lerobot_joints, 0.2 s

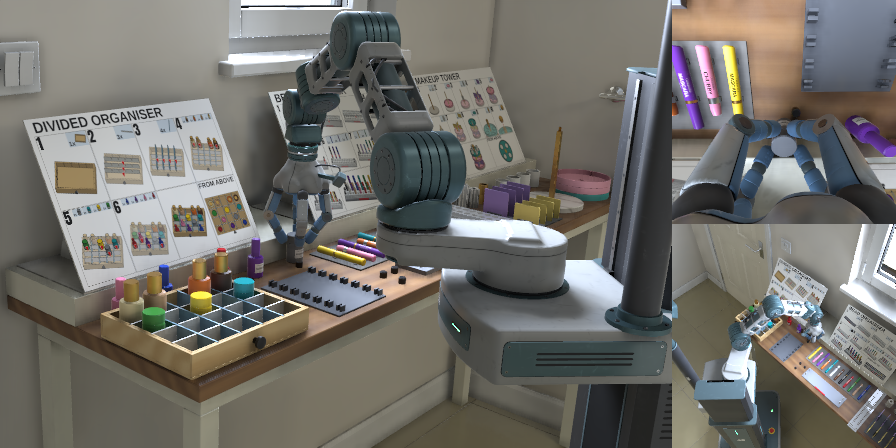R joints 11 62 43 85 0 52 -72, 356 -463 58, 0 0 -100, 100 -1 0, 32, tips 0 -19 157, 19 0 158, 0 32 158, -33 0 157. Torso joints 589. Base. Camera 512 1222 589, -13 -95 -29, -99 12 5
{"j1.pos": 10.5, "j2.pos": 62.5, "j3.pos": 42.9, "j4.pos": 85.3, "j5.pos": -0.2, "j6.pos": 51.8, "j7.pos": -72.1, "grip.pos": 20, "thumb_x.pos": 0.0, "thumb_y.pos": -18.8, "thumb_z.pos": 157.4, "index_x.pos": 18.8, "index_y.pos": 0.0, "index_z.pos": 157.6, "middle_x.pos": 0.0, "middle_y.pos": 32.3, "middle_z.pos": 158.1, "ring_x.pos": -33.3, "ring_y.pos": 0.0, "ring_z.pos": 157.3, "t1.pos": 589.1, "forward.pos": 0.0, "left.pos": 0.0, "turn_left.pos": 0.0}

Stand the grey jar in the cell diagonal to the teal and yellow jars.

{"j1.pos": 10.5, "j2.pos": 62.5, "j3.pos": 42.9, "j4.pos": 85.3, "j5.pos": -0.2, "j6.pos": 51.8, "j7.pos": -72.1, "grip.pos": 9, "thumb_x.pos": 0.0, "thumb_y.pos": -10.6, "thumb_z.pos": 154.0, "index_x.pos": 10.0, "index_y.pos": 0.0, "index_z.pos": 152.6, "middle_x.pos": 0.0, "middle_y.pos": 19.8, "middle_z.pos": 153.6, "ring_x.pos": -22.7, "ring_y.pos": 0.0, "ring_z.pos": 153.8, "t1.pos": 589.2, "forward.pos": 0.0, "left.pos": 0.0, "turn_left.pos": 0.0}
